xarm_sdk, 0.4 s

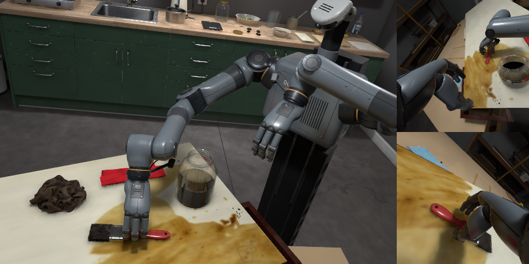R 728 -123 947, 1 0 -100, 71 70 1, 54, tips 17 12 124, 27 81 124, 6 82 125, -16 82 121. L 440 46 1188, -1 0 -100, -100 -5 1, 58, tips 17 -10 124, 27 -84 125, 6 -84 125, -16 -84 121. Camera 1177 343 1684, -69 -49 -53, -65 75 14
right.set_servo_cartesian([727.7, -123.0, 946.8, 179.5, 0.2, 134.4])
right.set_gripper_position(475)
right.move_thumb(17.1, 11.5, 123.7)
right.move_index(26.7, 81.5, 124.5)
right.move_middle(5.6, 81.9, 124.6)
right.move_ring(-15.7, 81.8, 121.3)
left.set_servo_cartesian([440.0, 46.1, 1188.3, 179.7, -0.2, -87.4])
left.set_gripper_position(512)
left.move_thumb(16.8, -9.6, 123.7)
left.move_index(26.9, -84.0, 124.7)
left.move_middle(5.6, -84.0, 124.8)
left.move_ring(-15.9, -83.9, 120.8)

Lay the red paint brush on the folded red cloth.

right.set_servo_cartesian([727.4, -123.2, 927.8, 179.5, 0.2, 134.5])
right.set_gripper_position(480)
right.move_thumb(17.1, 11.2, 123.8)
right.move_index(26.5, 81.6, 124.5)
right.move_ring(-15.6, 82.0, 121.3)
left.set_servo_cartesian([440.1, 46.2, 1188.1, 179.7, -0.2, -87.4])
left.set_gripper_position(511)
left.move_thumb(16.8, -9.4, 123.5)
left.move_index(26.6, -83.8, 124.4)
left.move_middle(5.6, -83.9, 124.8)
left.move_ring(-15.9, -83.2, 120.7)
